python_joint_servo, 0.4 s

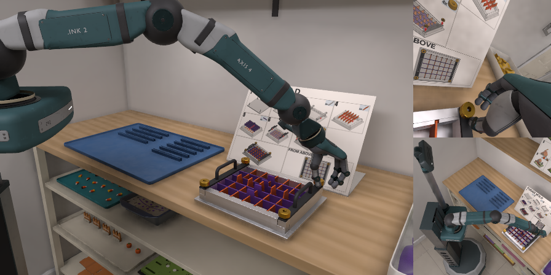R joints -3 74 55 14 0, 805 58 916, 0 0 -100, 100 6 0, 24, tips 15 27 124, 24 66 125, 6 67 125. Torso joints 780. Base. Camera 437 -696 1309, 6 94 -33, 100 -7 0
arm.servo_j([-0.058, 1.294, 0.964, 0.239, 0.002])
arm.gripper.move(0.024)
arm.move_thumb(0.015, 0.027, 0.124)
arm.move_index(0.024, 0.066, 0.125)
arm.move_middle(0.006, 0.067, 0.125)
torso.move(0.780)
base.move(0.000, 0.000, 0.000)

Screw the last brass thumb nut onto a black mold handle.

arm.servo_j([-0.063, 1.295, 0.964, 0.238, -0.001])
arm.move_thumb(0.016, 0.027, 0.124)
base.move(0.000, 0.000, 0.001)
